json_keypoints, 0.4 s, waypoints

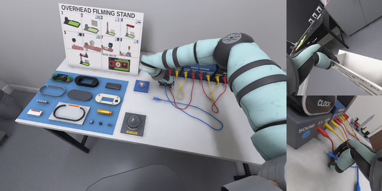R 538 -263 798, 15 -7 -99, -40 -92 0, 1, tips 15 28 90, 16 48 91, 6 37 59. L -127 632 767, 0 -1 -100, 0 -100 1, 0, tips -2 -44 99, 17 -34 99, 4 -49 106. Base. Head -14 46. Camera 153 -19 1321, 55 -17 -82, -24 -97 4
{"right": {"points": [520.7, -254.9, 915.9, 542.7, -253.1, 797.5, 534.2, -272.7, 797.5], "thumb": [14.9, 28.2, 89.8], "index": [15.7, 47.8, 91.3], "middle": [5.7, 36.5, 58.7]}, "left": {"points": [-126.8, 633.1, 887.1, -127.3, 621.7, 767.2, -127.2, 641.7, 767.0], "thumb": [-2.0, -44.2, 98.8], "index": [16.7, -33.7, 98.5], "middle": [3.8, -49.4, 105.8]}, "base": [0.0, 0.0, 0.000], "head": [-0.250, 0.798]}

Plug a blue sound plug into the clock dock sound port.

{"right": {"points": [520.3, -255.0, 914.8, 542.0, -253.8, 796.4, 534.1, -272.1, 796.4], "thumb": [15.3, 33.6, 87.7], "index": [16.6, 42.3, 88.7], "middle": [5.7, 36.5, 55.0]}, "left": {"points": [-126.4, 633.0, 888.0, -127.1, 621.6, 768.1, -127.0, 641.6, 767.9], "thumb": [15.1, -65.4, 87.4], "index": [16.5, -30.6, 96.6], "middle": [3.9, -36.7, 99.4]}, "base": [0.0, 0.1, 0.000]}
